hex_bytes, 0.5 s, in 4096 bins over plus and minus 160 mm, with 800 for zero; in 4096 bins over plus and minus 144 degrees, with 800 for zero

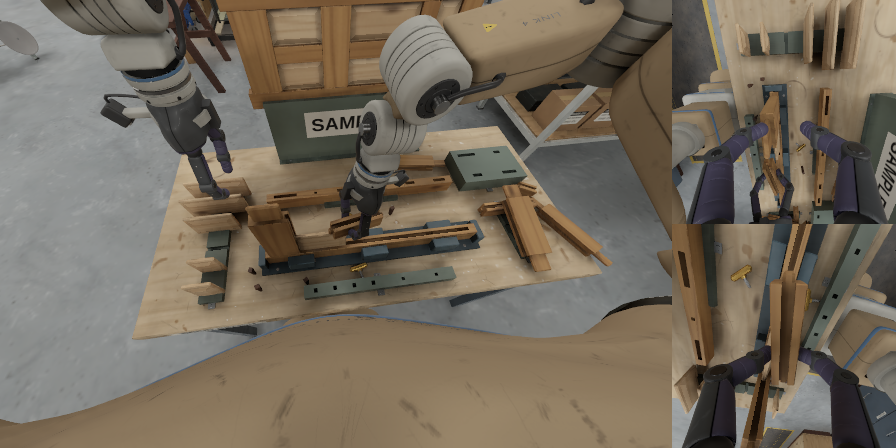R 29 427 234, -19 98 -7, 35 0 -94, 21, tips 0 -19 145, 0 19 145. L -189 297 251, -2 100 0, -12 0 99, 37, tips 0 27 146, 0 -26 146. Base. Camera 609, 0 88 48, 100 0 0

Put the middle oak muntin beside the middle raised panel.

54C6D18E281F7F98A3F2480080080080080080081280E802800800800B608008008008008008007FD7FB800
